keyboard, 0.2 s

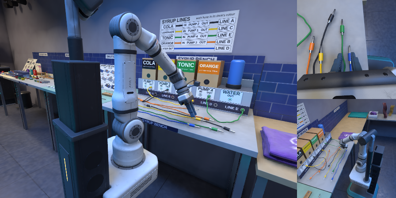R 253 279 734, 43 86 -26, -52 0 -86, 23. Base. Camera 348, 1 27 96, 100 -4 0

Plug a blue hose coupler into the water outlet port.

> a5 f10 s6 e2
